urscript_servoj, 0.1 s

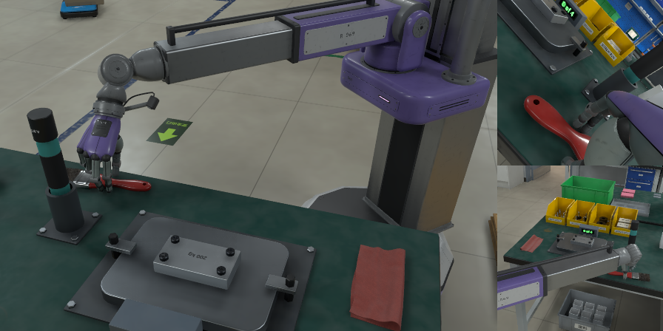R joints 0 89 296 30 -66 -61, 893 92 816, 6 -4 -100, 60 80 0, 41, tips 15 18 122, 24 74 123, 6 75 123, -8 31 78, -18 32 70. Torso joints 526. Camera 1022 979 1425, -39 -73 -56, -89 46 1
servoj([-0.0004, 1.5595, 0.296, 0.5219, -1.1443, -1.0725])
rq_move(142)
set_thumb([0.015, 0.018, 0.122])
set_index([0.024, 0.074, 0.123])
set_middle([0.006, 0.075, 0.123])
set_ring([-0.008, 0.031, 0.078])
set_little([-0.018, 0.032, 0.070])
set_torso([0.526])

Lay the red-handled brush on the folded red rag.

servoj([-0.0007, 1.5596, 0.296, 0.5209, -1.1446, -1.0720])
rq_move(156)
set_thumb([0.015, 0.020, 0.122])
set_index([0.024, 0.069, 0.123])
set_middle([0.006, 0.070, 0.123])
set_little([-0.018, 0.033, 0.070])
